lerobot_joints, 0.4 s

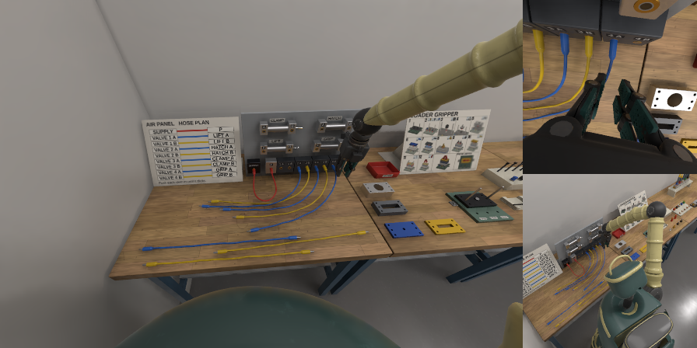R joints 146 23 11 112 -43 -38 31, 713 -280 121, 10 0 -99, -2 -100 0, 24. Torso joints 557. Head 6 43. Camera 133 7 610, 73 7 -68, 10 -100 0
{"j1.pos": 146.0, "j2.pos": 22.9, "j3.pos": 11.1, "j4.pos": 111.7, "j5.pos": -43.0, "j6.pos": -37.6, "j7.pos": 31.3, "grip.pos": 21, "t1.pos": 556.6, "pan.pos": 5.6, "tilt.pos": 43.0}

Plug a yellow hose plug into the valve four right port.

{"j1.pos": 149.0, "j2.pos": 19.3, "j3.pos": 6.4, "j4.pos": 116.5, "j5.pos": -38.2, "j6.pos": -34.3, "j7.pos": 43.9, "grip.pos": 21, "t1.pos": 556.5, "pan.pos": 5.5, "tilt.pos": 42.9}
